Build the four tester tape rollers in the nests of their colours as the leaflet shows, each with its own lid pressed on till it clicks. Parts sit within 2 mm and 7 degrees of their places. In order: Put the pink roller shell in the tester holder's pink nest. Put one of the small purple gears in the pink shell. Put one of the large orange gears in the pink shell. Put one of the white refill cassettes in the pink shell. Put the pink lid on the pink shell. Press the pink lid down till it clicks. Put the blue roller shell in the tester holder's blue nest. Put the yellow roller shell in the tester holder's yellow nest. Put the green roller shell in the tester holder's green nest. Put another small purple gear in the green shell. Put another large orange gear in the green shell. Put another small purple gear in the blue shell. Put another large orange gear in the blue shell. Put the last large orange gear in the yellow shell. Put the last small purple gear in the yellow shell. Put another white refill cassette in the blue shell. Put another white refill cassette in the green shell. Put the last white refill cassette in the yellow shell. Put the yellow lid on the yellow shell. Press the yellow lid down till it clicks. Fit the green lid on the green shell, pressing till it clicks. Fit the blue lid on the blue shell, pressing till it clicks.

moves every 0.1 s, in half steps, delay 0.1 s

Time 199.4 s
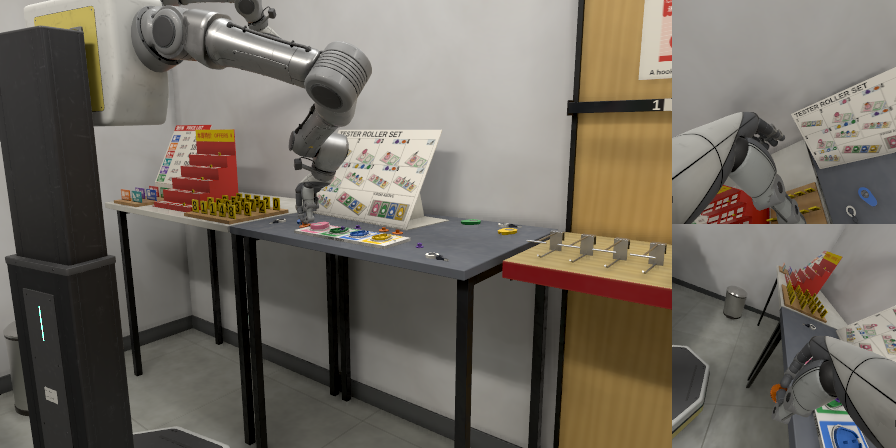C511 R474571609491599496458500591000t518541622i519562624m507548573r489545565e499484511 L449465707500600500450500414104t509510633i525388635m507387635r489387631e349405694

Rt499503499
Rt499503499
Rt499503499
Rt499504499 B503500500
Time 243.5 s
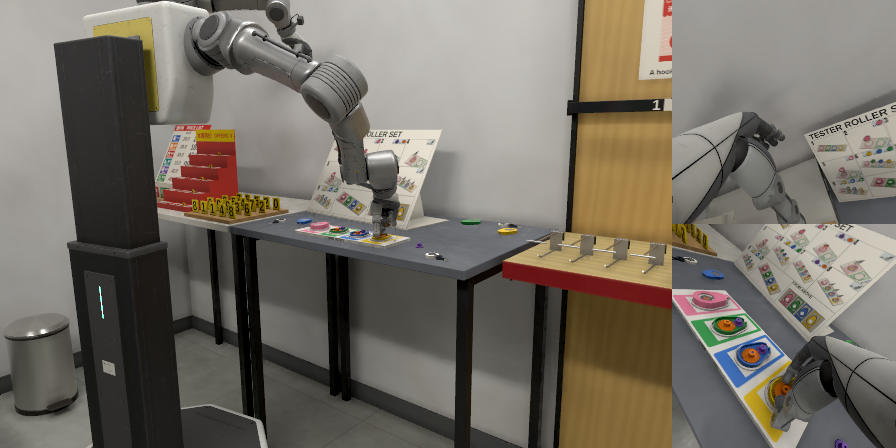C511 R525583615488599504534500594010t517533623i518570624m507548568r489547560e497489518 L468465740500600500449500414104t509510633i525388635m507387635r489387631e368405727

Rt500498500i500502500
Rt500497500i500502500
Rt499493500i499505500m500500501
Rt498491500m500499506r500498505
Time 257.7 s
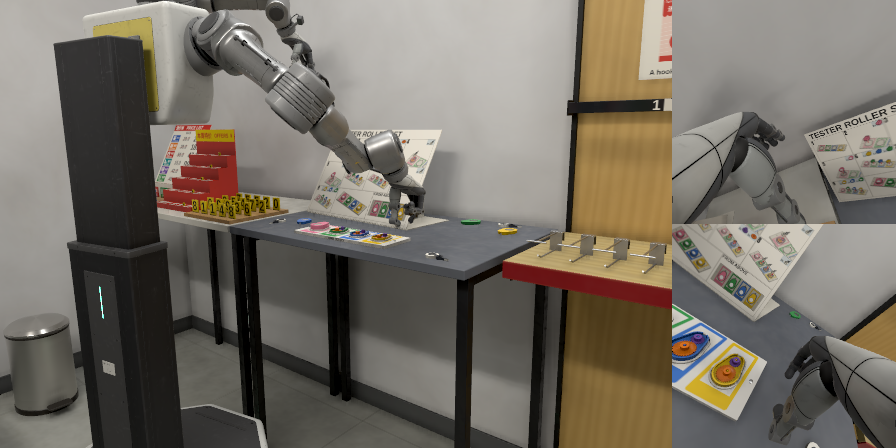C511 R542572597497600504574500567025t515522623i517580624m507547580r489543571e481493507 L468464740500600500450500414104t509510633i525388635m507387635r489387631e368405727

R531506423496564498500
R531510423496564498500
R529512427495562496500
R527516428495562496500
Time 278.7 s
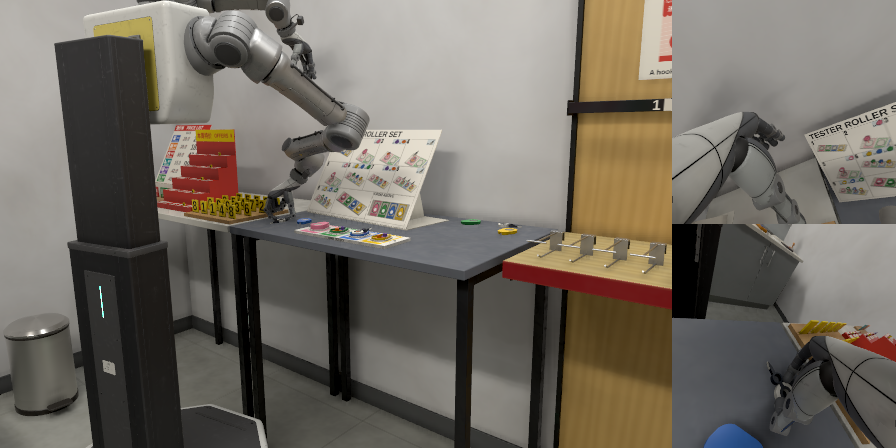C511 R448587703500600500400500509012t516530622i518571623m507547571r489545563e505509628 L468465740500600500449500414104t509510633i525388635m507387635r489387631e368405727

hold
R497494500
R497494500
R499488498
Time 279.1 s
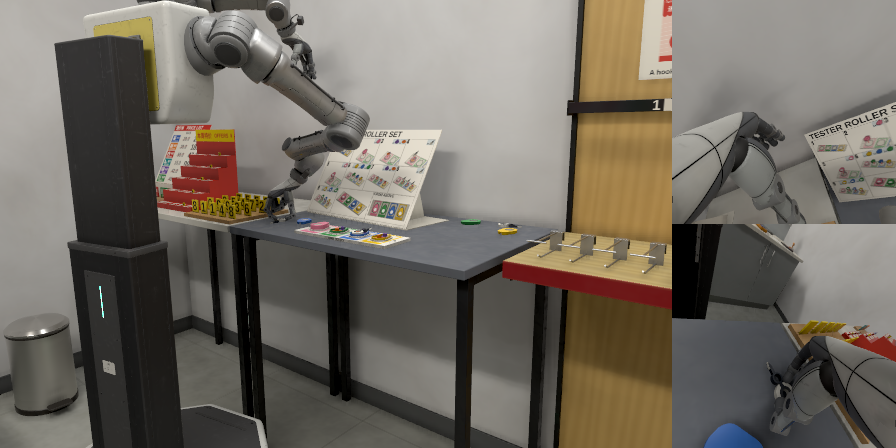C511 R448587703500600500400500509013t516530622i518571624m507548569r489545561e505508628 L468465740500600500449500414104t509510633i525388635m507387635r489387631e368405727

R499482498
R499478498
R498476497
R498478497
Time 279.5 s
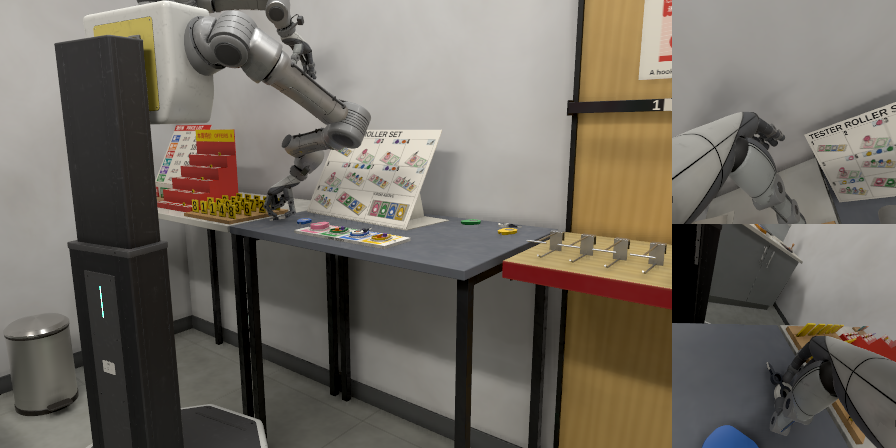C511 R448584704500600500400500509013t516530622i518571624m507548569r489545561e506507628 L468465740500600500449500414104t509510633i525388635m507387635r489387631e368405727

R499484498
R497490500
R497494500
hold
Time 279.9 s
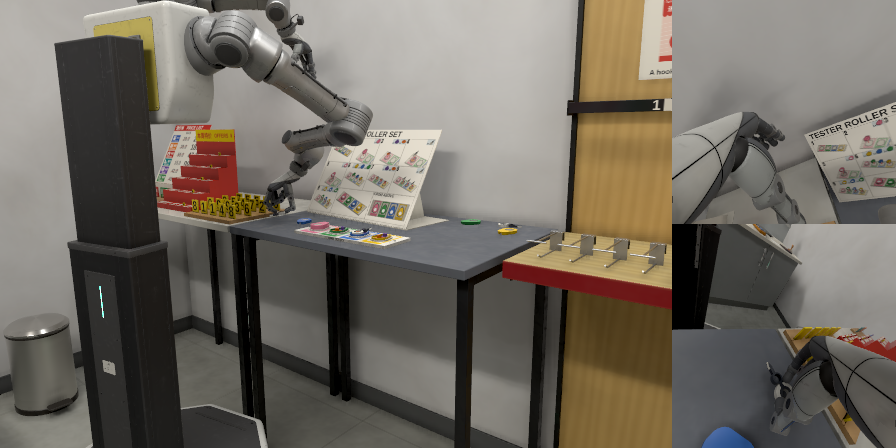C511 R448580703500600500400500509013t516530622i518571624m507548569r489545561e507506628 L468464740500600500449500414104t509510633i525388635m507387635r489387631e368405727

hold
R499494498
R499488498
R499482496500504500500
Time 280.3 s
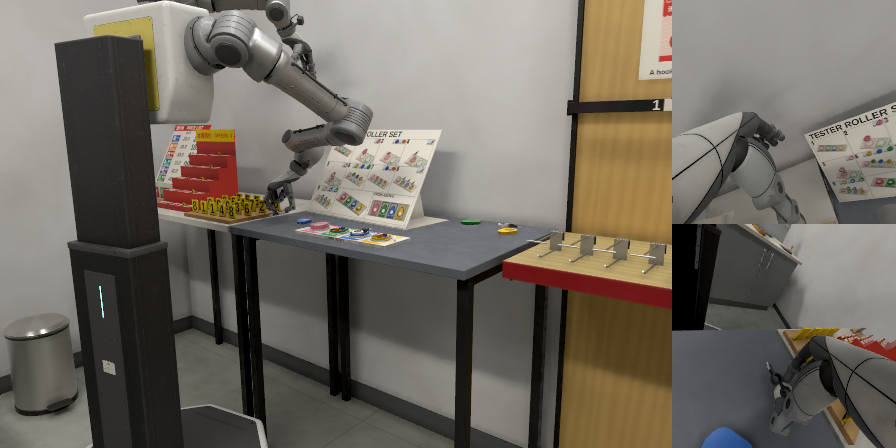C511 R448580703500600500400500509013t516530622i518571624m507548569r489545561e507506628 L468465740500600500449500414104t509510633i525388635m507387635r489387631e368405727

R501480494500508500500
R504482492500512500500t500506499r500501500
R507488490500518500500t500506499
R508492487500522500500t500506499
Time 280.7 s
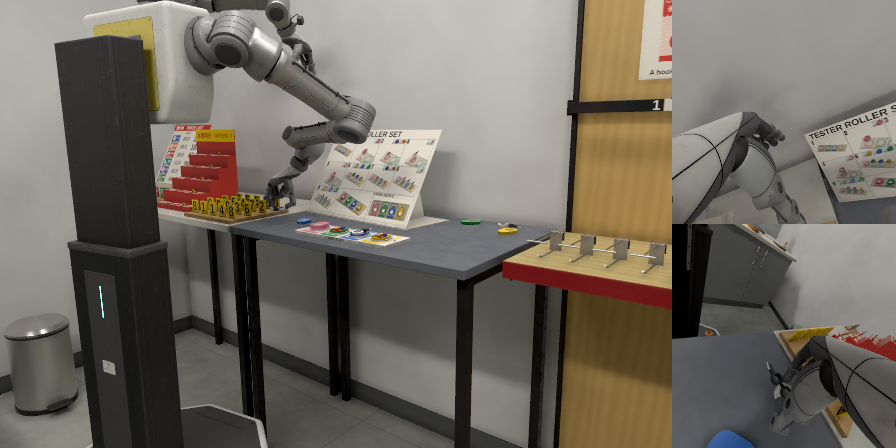C511 R449576702500600500401500515013t516530622i518571623m507548569r489546561e509504626 L468465740500600500449500414104t509510633i525388635m507387635r489387631e368405727

R509494486500524500500t500506498
R509496486500524500500t500506498
R508498484501526502500t500506498
R509498486500526500500t500506498i501494498
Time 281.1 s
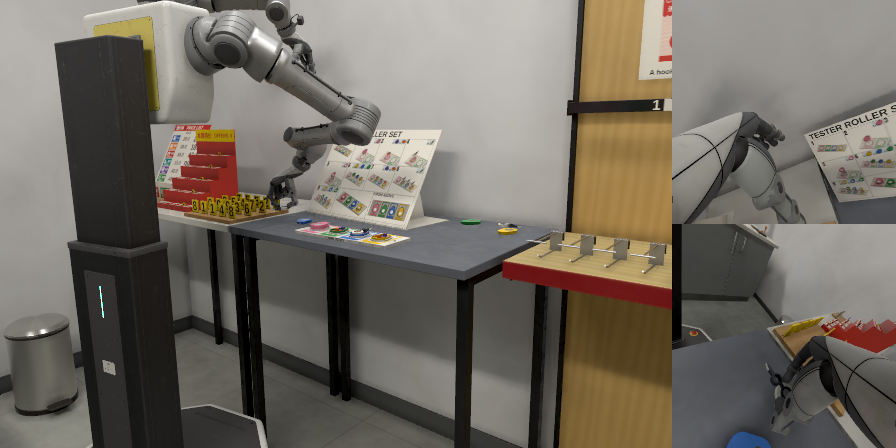C511 R451576700500600500405500532012t516531622i518571623m507548569r489546561e512505619 L468464740500600500449500414104t509510633i525388635m507387635r489387631e368405727

R509498486500524500500t500506498
R509496486500524500500t500506498i501493498
R509496486500526500500t500506498i501494498
R509496486502526499500t500506499
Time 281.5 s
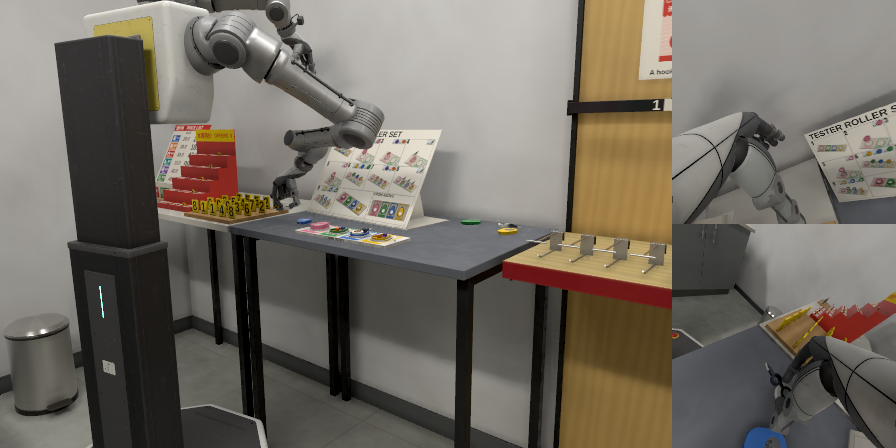C511 R453575697500600500413500549012t516531622i518571624m507548569r489546561e513507611 L468465740500600500449500414104t509510633i525388635m507387635r489387631e368405727

R509498486502526499500t500506499
R507498485500524500500t500506499i501493498
R507498485500524500500t500506498i501494498
R509498486502526499500t500506498
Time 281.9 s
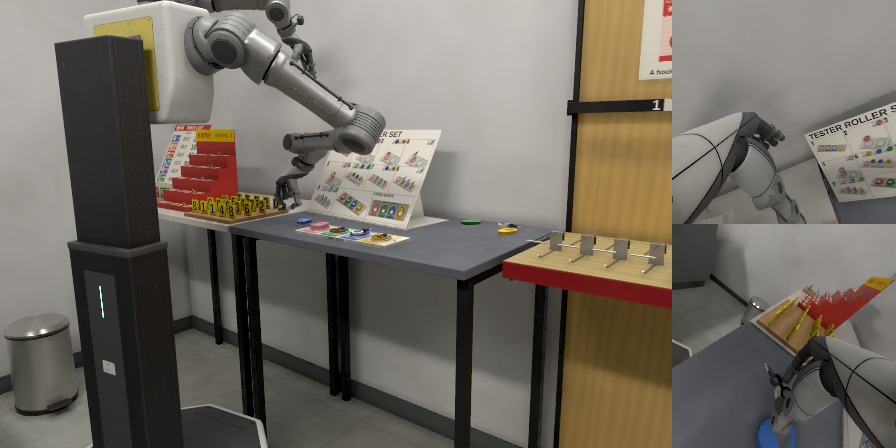C511 R456575694500600500423500564012t516531623i518570624m507548569r489546561e513510603 L469464740500600500449500414104t509510633i525388635m507387635r489387631e368405727

R509498486502526499500t500507498
R509496486500524500500t500508498i501492497
R508496484500524500500t500506498i501494498m500501499
R509496486502526499500t500506498
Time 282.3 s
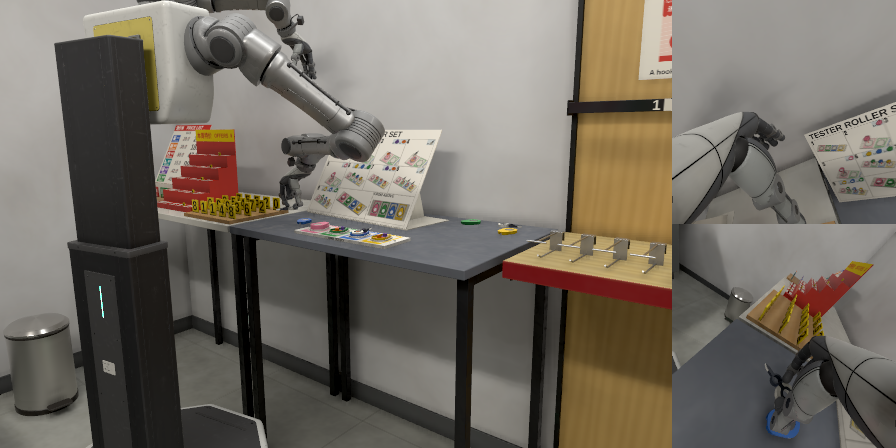C511 R458574692499600500436500577012t516531623i518570624m507548569r489546561e512514595 L469464740500600500449500414104t509510633i525388635m507387635r489387631e368405727

R509498486502526499500t500507498
R509498486500526500500t500508498i501492497
R511498485499526498500t500509497i501491496
R514498482499530498500t500508498i501492497r500500499
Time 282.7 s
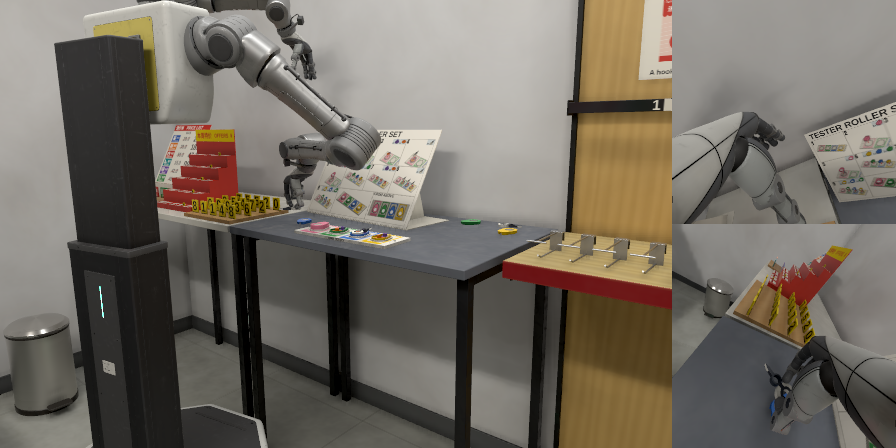C511 R461574689499600500451499587013t516531623i518570624m507549568r489546561e508518587 L469464740500600500449500414104t509510633i525388635m507387635r489387631e368405727

R517498483500534500500t500509497i502491496
R520498480502536499500t500510497i502490496
R522498479500538497500t500511496i502489495
R524500478499538498500t500513496i502488495
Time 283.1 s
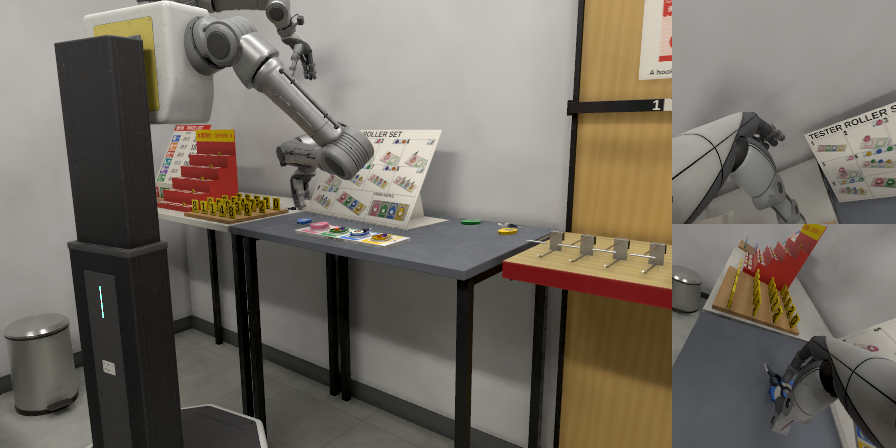C511 R465574685499600500474500597013t516531623i518570624m507549568r489546560e503524579 L469465740500600500449500414104t509510633i525388635m507387635r489387631e368405727

R522500479500536500500t500513496
R513500488502524499500t500513496
Rt500512496
R497498500t500511497i501490496
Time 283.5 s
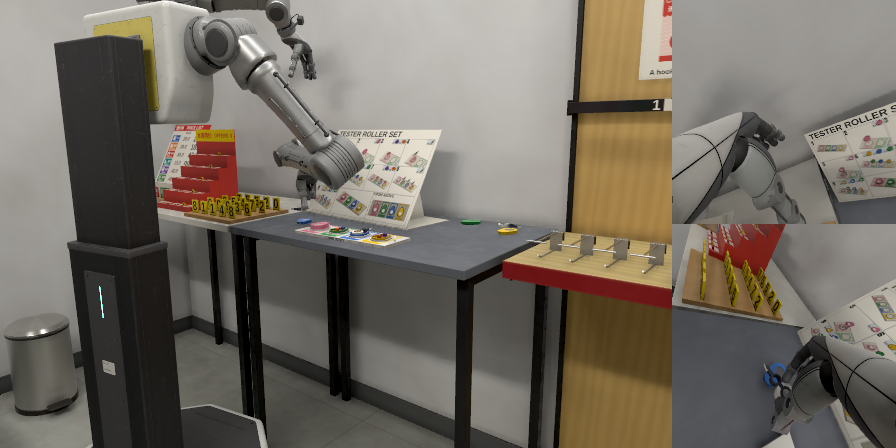C511 R470574682499600501495499600013t516531623i519570624m507549568r489546560e497529572 L468464740500600500449500414104t509510633i525388635m507387635r489387631e368405727

Rt500507498i500493497
R497498500499500498500t500506498i500494498
Rt500506498r500500501
R504498495500508500500t500506498
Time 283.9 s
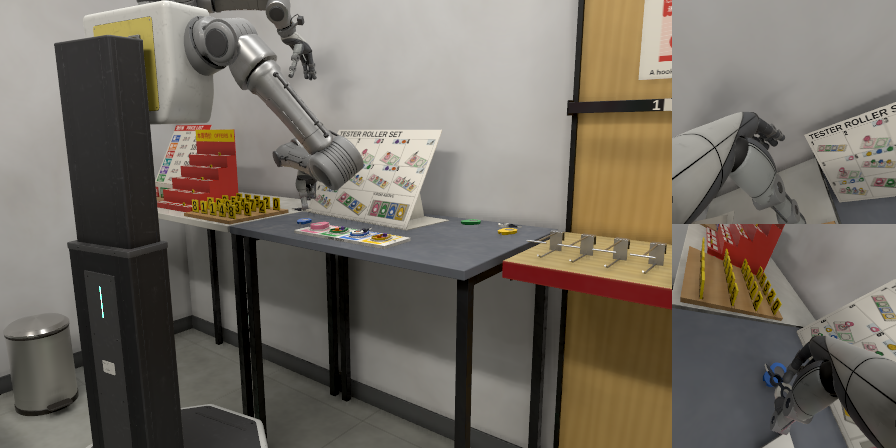C511 R470574682500600500495500600013t516531623i518570624m507549568r489546560e497529572 L469465740500600500449500414104t509510633i525388635m507387635r489387631e368405727

R514498485500522500500t500506498m500499501
R520498480500534500500t500506498e473518480
R522498479500538500500t500506498
R524498478499540498500t499508498i501492497
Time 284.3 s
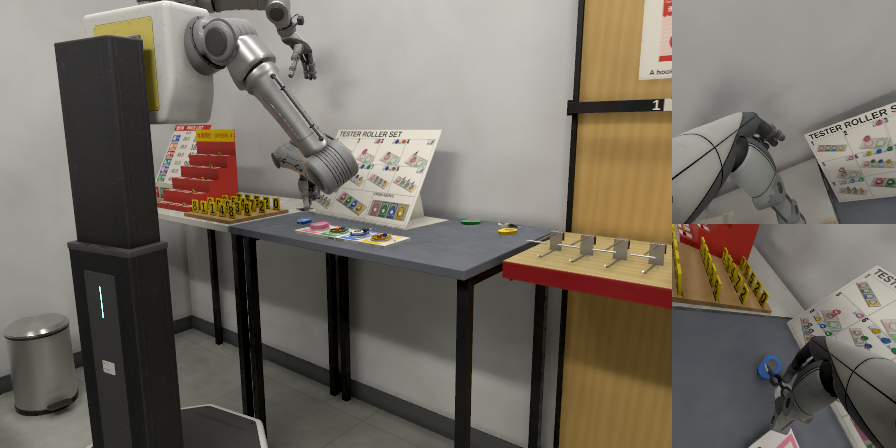C511 R473574679499600500512500599012t516531622i518571624m507548569r489546561e493531569 L469465740500600500449500414104t509510633i525388635m507387635r489387631e368405727

R525498477499540498500t500509497i502491496m500501499
R524498478500540497500t500510497i502490496r500500499
R524500478500540497500t500511496i502489495
R524500478499540498500t500512496i502488495
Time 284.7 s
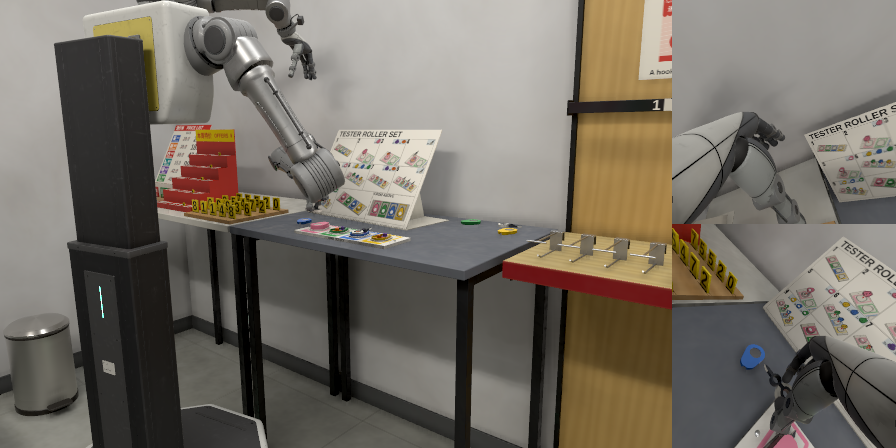C511 R479574675500600501539500592013t516531622i518570624m507549568r489546560e486536565 L469465740500600500449500414104t509510633i525388635m507387635r489387631e368405727

R524498475499540498500t500512496
R523498471499542498500t500512497
R521498465499546498500t500512496e459520498
R520500459499550498500t500512496e455520496
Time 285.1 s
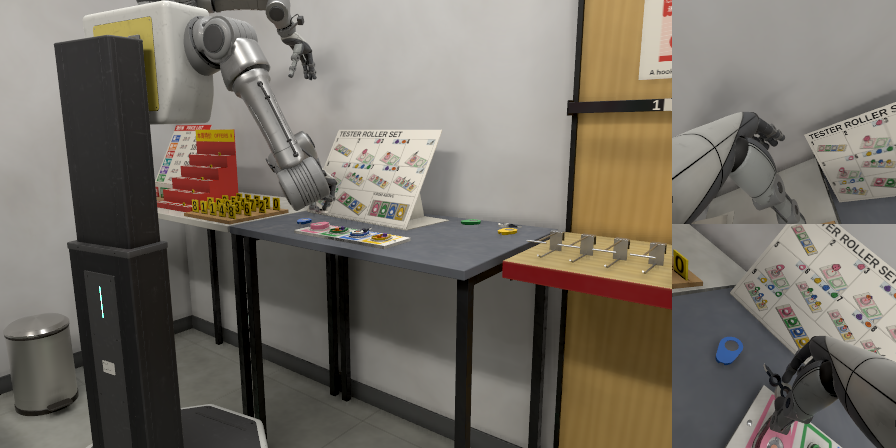C511 R484574670500600500564500577012t516531623i519570624m507549568r489546560e477540563 L469465740500600500449500414104t509510633i525388635m507387635r489387631e369405727

R519500454499552498500t500512496e450520496
R518502453499552498500t500512496e447522499
R516500451499552498500t500512496e450520502
R516500451499552498500t500512496e452518505
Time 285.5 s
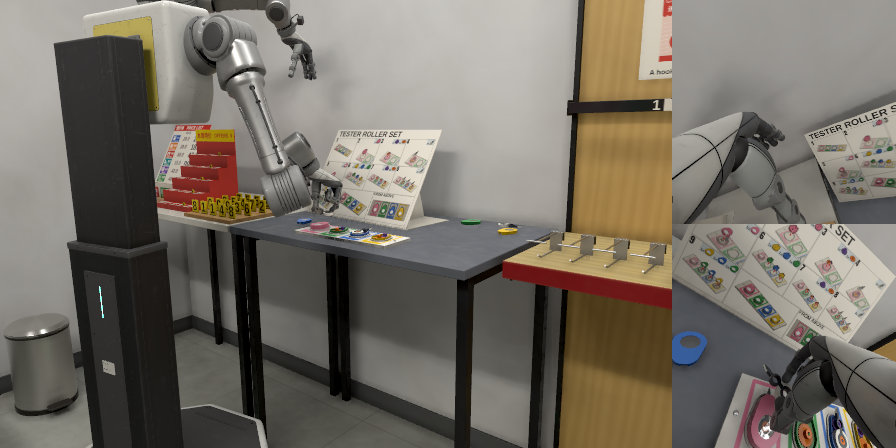C511 R488574662500600501585500553012t516531622i519570624m507549568r489546560e467544561 L468465740500600500449500414104t509510633i525388635m507387635r489387631e369405727

R519500452499554498500t500512496e453516510
R518502450499552498500t500512496e455516513
R516500451499552498500t500512496e459514515
R516504457497546500500t501512496
